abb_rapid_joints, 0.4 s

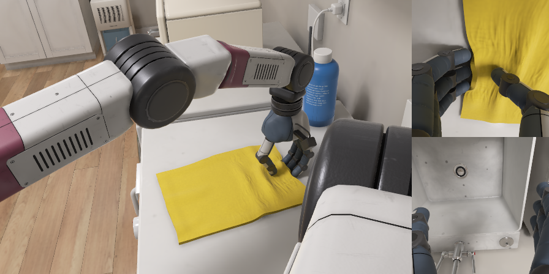R joints 145 3 55 86 142 72 149, 507 23 547, 0 0 -100, 0 100 0, 126, tips 0 -75 145, 23 74 147, 0 74 147, -23 74 147. L joints 111 27 -22 37 16 -67 -26, 617 586 320, -4 -1 -100, -98 -20 4, 24, tips 0 23 145, 23 -20 147, 0 -20 147, -23 -21 147. Torso joints 186. Camera 430 -74 901, 3 81 -58, 99 -11 -9
T_ROB_R: MoveAbsJ [144.7,2.7,55.1,86.3,142.4,71.6,148.9], vmax, fine, tool0;
T_ROB_R: g_MoveTo 126.1;
T_ROB_R: Set_thumb [0.0,-75.3,145.1];
T_ROB_R: Set_index [23.0,73.6,146.7];
T_ROB_R: Set_middle [0.0,73.6,146.7];
T_ROB_R: Set_ring [-23.0,73.6,146.7];
T_ROB_L: MoveAbsJ [110.8,27.1,-22.0,37.4,16.2,-67.5,-26.2], vmax, fine, tool0;
T_ROB_L: g_MoveTo 24.5;
T_ROB_L: Set_thumb [0.0,22.7,144.8];
T_ROB_L: Set_index [23.0,-20.3,146.9];
T_ROB_L: Set_middle [0.0,-19.5,146.9];
T_ROB_L: Set_ring [-23.0,-20.8,146.8];
Set_torso [185.8];

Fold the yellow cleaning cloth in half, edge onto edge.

T_ROB_R: MoveAbsJ [144.4,2.6,55.0,86.1,142.3,71.6,148.8], vmax, fine, tool0;
T_ROB_L: MoveAbsJ [119.6,25.4,-24.6,55.5,19.9,-51.8,-32.0], vmax, fine, tool0;
T_ROB_L: g_MoveTo 8.4;
T_ROB_L: Set_thumb [0.0,14.9,144.7];
T_ROB_L: Set_index [23.0,-10.9,146.9];
T_ROB_L: Set_middle [0.0,-10.1,147.0];
T_ROB_L: Set_ring [-23.0,-11.8,146.9];
Set_torso [186.9];
